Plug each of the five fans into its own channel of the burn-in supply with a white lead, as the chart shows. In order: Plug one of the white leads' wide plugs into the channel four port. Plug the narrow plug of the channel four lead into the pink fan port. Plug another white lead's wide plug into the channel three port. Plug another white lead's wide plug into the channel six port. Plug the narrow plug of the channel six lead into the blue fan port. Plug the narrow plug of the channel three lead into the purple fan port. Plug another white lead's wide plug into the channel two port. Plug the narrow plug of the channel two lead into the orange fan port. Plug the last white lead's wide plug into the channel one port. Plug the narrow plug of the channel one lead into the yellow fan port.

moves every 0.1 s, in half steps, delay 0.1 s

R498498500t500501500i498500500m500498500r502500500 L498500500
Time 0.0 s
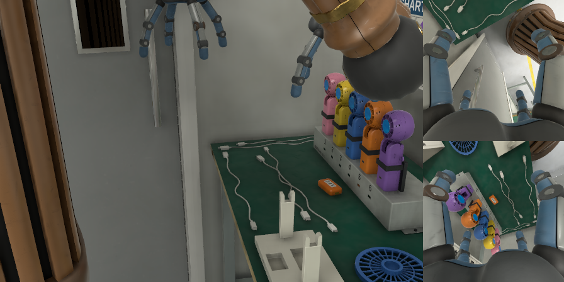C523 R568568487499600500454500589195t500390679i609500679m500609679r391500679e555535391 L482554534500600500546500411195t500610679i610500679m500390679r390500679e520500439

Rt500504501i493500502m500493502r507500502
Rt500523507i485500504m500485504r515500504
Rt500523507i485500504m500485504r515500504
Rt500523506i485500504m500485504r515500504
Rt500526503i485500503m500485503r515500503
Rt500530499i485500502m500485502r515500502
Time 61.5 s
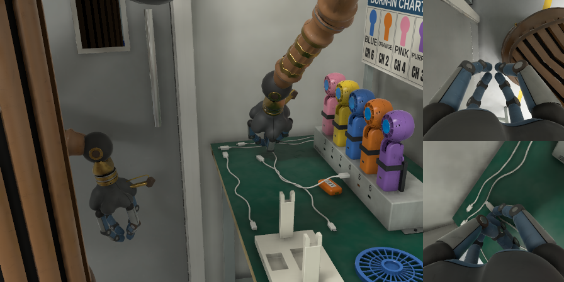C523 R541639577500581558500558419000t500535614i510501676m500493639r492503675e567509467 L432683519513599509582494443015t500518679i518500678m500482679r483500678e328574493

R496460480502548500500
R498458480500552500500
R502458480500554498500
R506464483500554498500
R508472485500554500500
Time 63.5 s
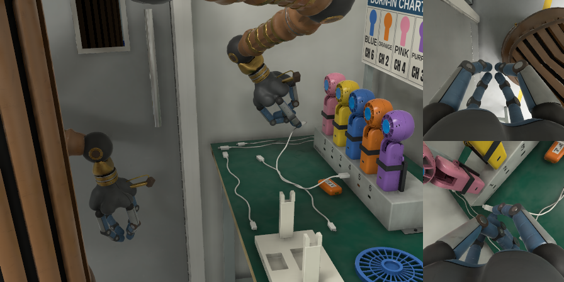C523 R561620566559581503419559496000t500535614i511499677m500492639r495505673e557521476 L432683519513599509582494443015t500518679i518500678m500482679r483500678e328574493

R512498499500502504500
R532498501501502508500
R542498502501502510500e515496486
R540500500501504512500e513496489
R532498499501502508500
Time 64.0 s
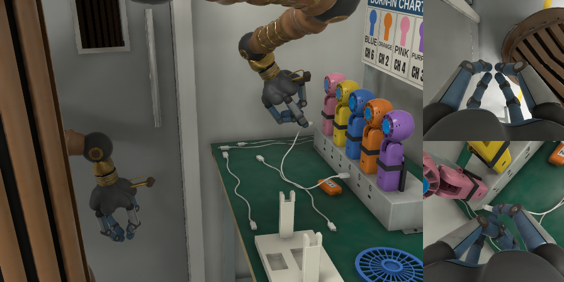C523 R568620567554584502416554497000t500535614i511499677m500493640r495505673e559521474 L432683519513599509582494443015t500518679i518500678m500482679r483500678e328574493

R522498500500500504500
R512498499
hold
hold
hold
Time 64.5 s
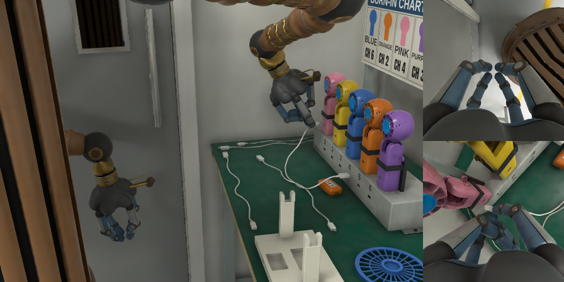C523 R572621567551586502414551498000t500534614i511499677m500492639r495505673e560521472 L432683519513599509582494443015t500518679i518500678m500482679r483500678e328574493

R504496498
R508496497
R506498497
hold
R502500498
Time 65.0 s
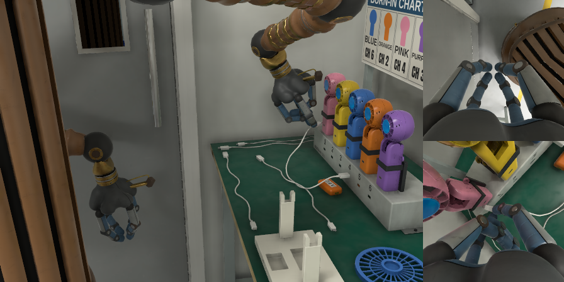C523 R574621567551586502414551498000t500535614i511499677m500493639r495505673e561521472 L432683519513599509582494443015t500518679i518500678m500482679r483500678e328574493

R502502498
R500502500
R500502500
hold
R500502498
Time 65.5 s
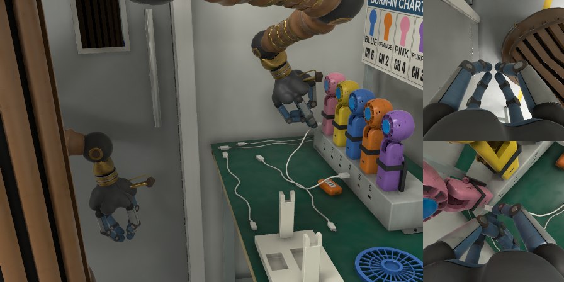C523 R574621568551586502414551498000t500534614i511499677m500493640r495505673e560521472 L432683519513599509582494443015t500518679i518500678m500482679r483500678e328574493

R500502500
R500502500
R502498498
R504496498
R504494498
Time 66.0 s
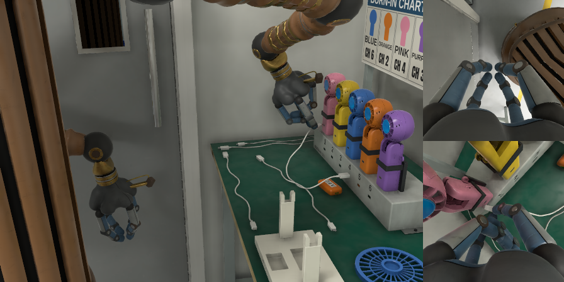C523 R574622568551586502414551498000t500535614i511499677m500492639r495505673e560522473 L432683519513599509582494443015t500518679i518500678m500482679r483500678e328574493

R506494495
hold
hold
hold
hold
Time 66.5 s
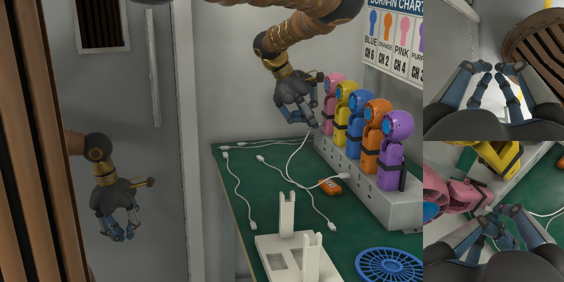C523 R575622568551586502414551498000t500534614i511500677m500493640r496507672e560522472 L432683519513599509582494443015t500518679i518500678m500482679r483500678e328574493

R498498498
R492498497
R489498495
R487496493
R493494491
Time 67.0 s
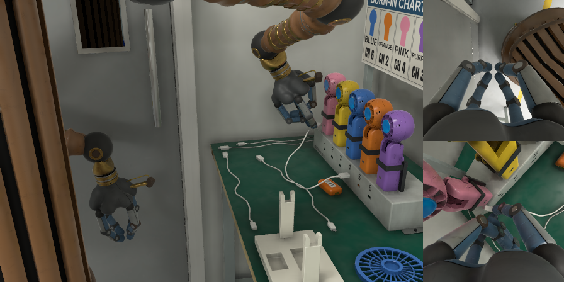C523 R574621568551586502414551498000t500535614i511499677m500492639r496506672e560522472 L432683519513599509582494443015t500518679i518500678m500482679r483500678e328574493

R497492488
R501494490
R505496493
hold
R504498498
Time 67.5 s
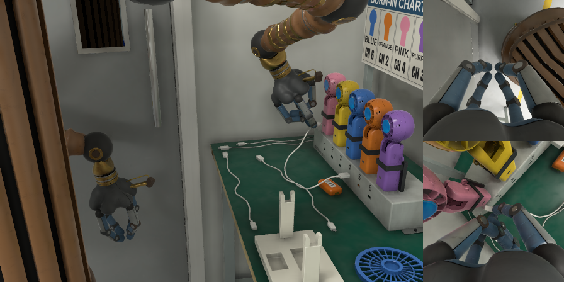C523 R574620566551586502414551498000t500535614i511499677m500493640r496506672e562521471 L432683519513599509582494443015t500518679i518500678m500482679r483500678e328574493

R502500500
R500502500
R500502500
hold
R500500498
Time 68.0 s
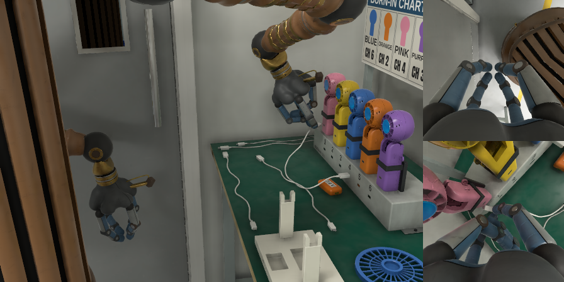C523 R574621567551586502414551498000t500535614i511499677m500492639r496506672e561521471 L432683519513599509582494443015t500518679i518500678m500482679r483500678e328574493

R500502498
R502502500
R502502500
R502500500
R504496498
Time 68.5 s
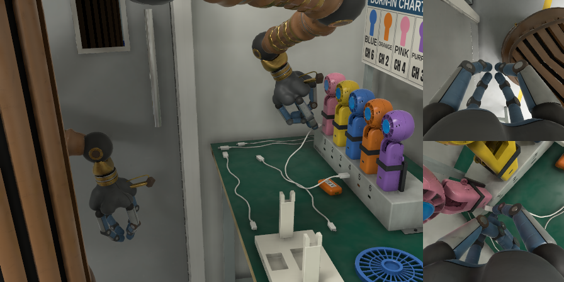C523 R574622567551586502414551497000t500535614i511499677m500493640r496506672e561522472 L432683519513599509582494443015t500518679i518500678m500482679r483500678e328574493

R504494496
R504494496
hold
R502496498
hold
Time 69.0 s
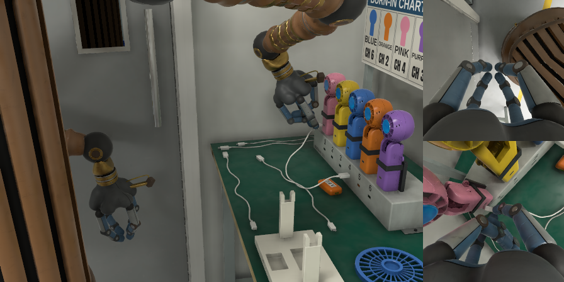C523 R575622567551586502414551498000t500535614i511499677m500492639r496506672e561522471 L432683519513599509582494443015t500518679i518500678m500482679r483500678e328574493

hold
Rm500494490
Rt500499505
hold
Rt500500506
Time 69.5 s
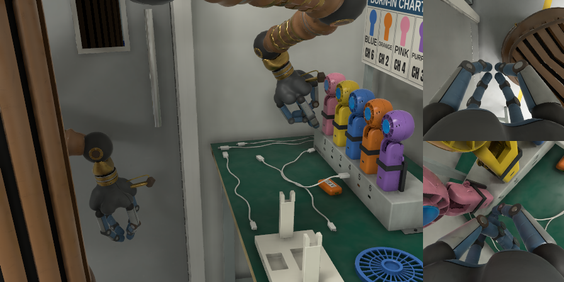C523 R575621567551586502414551498000t500534614i510499676m500492639r497505671e561522471 L432683519513599509582494443015t500518679i518500678m500482679r483500678e328574493

Rt500500507m500494490
hold
Rt500499507
hold
Rt500499505
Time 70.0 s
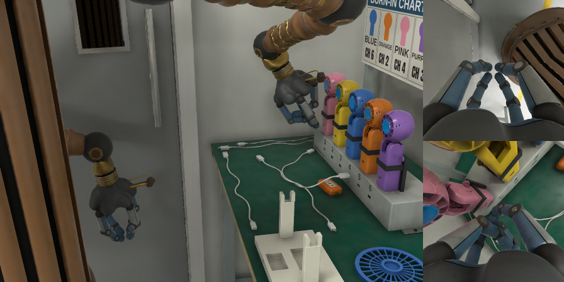C523 R575621567551586502414551498000t500535615i510499676m500493640r497505671e561522471 L432683519513599509582494443015t500518679i518500678m500482679r483500678e328574493

hold
hold
Ri502501502r499495502
Rt500499506r494495505
Rt500499507i502501502
Rr494498504
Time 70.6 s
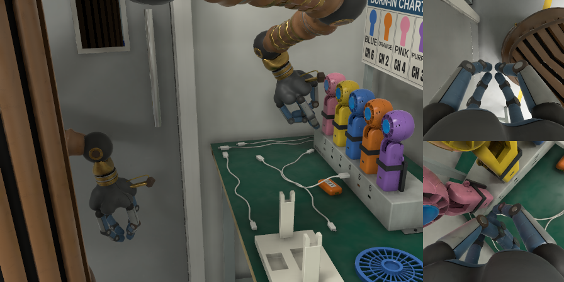C523 R575621567551586502414551498000t500535614i512499678m500493639r494501674e561522471 L432683519513599509582494443015t500518679i518500678m500482679r483500678e328574493

Rr495499503
Rr496499503
Rt500499505
hold
hold
R483500494502492498500
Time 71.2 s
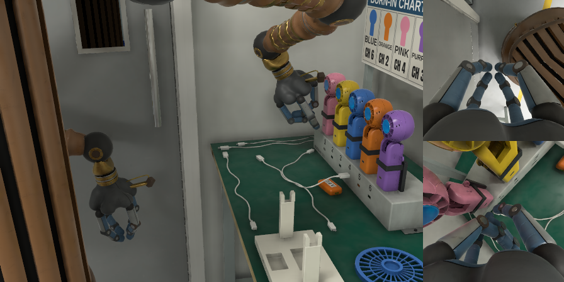C523 R575621567551586502414551498000t500535614i512500679m500493640r488500679e561522471 L432683519513599509582494443015t500518679i518500678m500482679r483500678e328574493

R466502487501482494500t500499506e509490493
R454502485501476490500t500499507e508486495
R448502483501472490500t500500507e508488495
R449510477499468492500
R455520471499466494500
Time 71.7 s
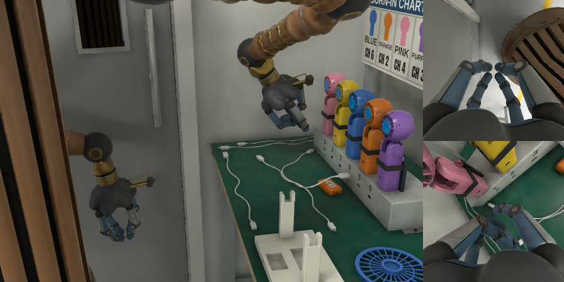C523 R565622565556582514420557481000t500535615i512500679m500493639r488500679e563519470 L432683519513599509582494443015t500518679i518500678m500482679r483500678e328574493

R460526468500466498500t500499505
R464530468500468500500m500494490
R470530467500470502500
R473526471500472502500
R479520476500478500500t500499506e514496482
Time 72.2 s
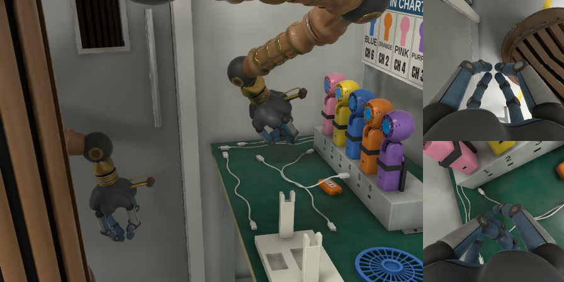C523 R555630558551581529430559459000t500535614i512500679m500493639r488500679e569520463 L432683519513599509582494443015t500518679i518500678m500482679r483500678e328574493

R482516480500482500500t500499507m500494491
R491506489
hold
R500498498
Rt500499505
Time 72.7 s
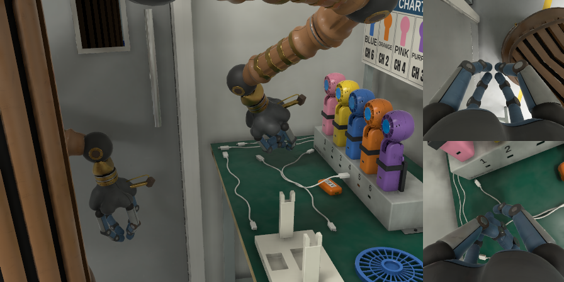C523 R552633554547581535436559451000t500535615i512500679m500493640r488500679e571519460 L432683519513599509582494443015t500518679i518500678m500482679r483500678e328575493

R502500502
R518504518500498500500
R534510539
R545514549t500499506
R551518549500498500500t500499507m500494490
R548518539e487512511
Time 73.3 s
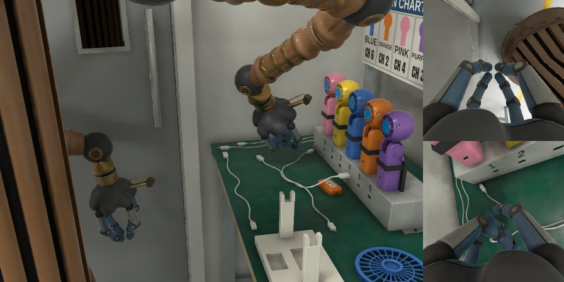C523 R558636562547581535436558450000t500535614i512500679m500493639r488500679e569521462 L432683519513599509582494443015t500518679i518500678m500482679r483500678e328575493

R539516526e489510509
R521508512e493506507
Rt500499505
hold
R500498496502500500500
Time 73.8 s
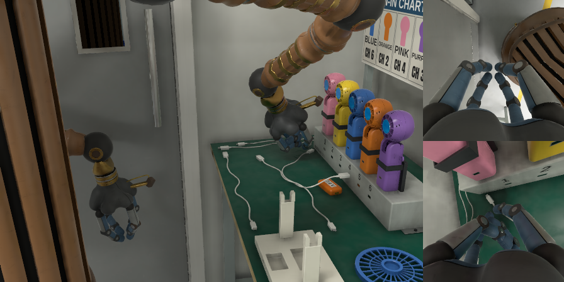C523 R567639569546581535437558449000t500535615i512500679m500493640r488500679e567523464 L432683519513599509582494443015t500518679i518500678m500482679r483500678e328574493

hold
Rt500499506
R500500498t500499507
R504510502
R511520505500498500500
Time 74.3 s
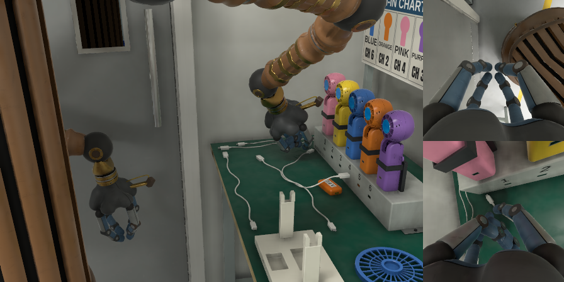C523 R567640569546581536437559450000t500535614i512500679m500493639r488500679e567524464 L432683519513599509582494443015t500518679i518500678m500482679r483500678e328574493

R513522507
R513520505t500499505
R510516503
R508510503
R509502505
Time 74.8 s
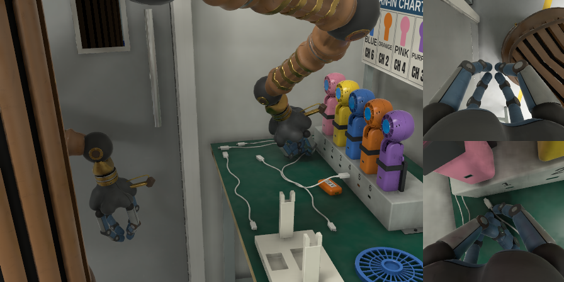C523 R570646571546581536437559449000t500535615i512499679m500493640r488499678e565528465 L432683519513599509582494443015t500518679i518500678m500482679r483500678e328574493

R511502505t500499506i501502501r498502501
R508502503t500499507i502503502r497502502
Ri503504502r496503503
Ri505504503r495503503
Ri506504503r494503503
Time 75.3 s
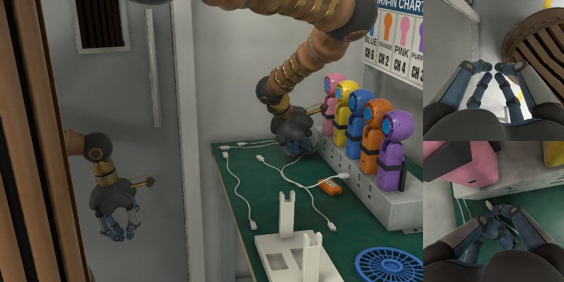C523 R572646572546581536437559449000t500535615i511500678m500493639r489500678e564529465 L432683519513599509582494443015t500518679i518500678m500482679r483500678e328574493

Rt500499505i507504504r493503504
R500506498
R502510498
Ri502499500r498499500
Rt500499506i503499500r496499500
Rt500499507i505499501r495499501
Ri506501502r493501502
